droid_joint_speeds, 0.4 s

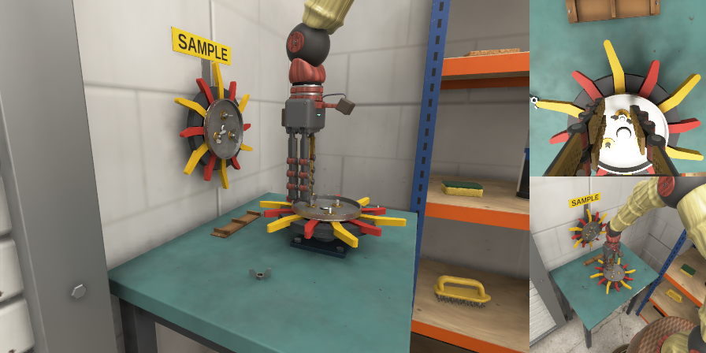R joints 19 25 34 86 0 35 -11, 583 -189 113, 0 0 -100, -14 -99 0, 34. Torso joints 317. Base. Camera 431 372 260, 39 -90 -21, -92 -39 0

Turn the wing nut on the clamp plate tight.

[0.01, -0.15, 0.09, 0.19, 0.00, -0.14, -0.01, 0.74, 0.000, 0.000, 0.000, 0.000]
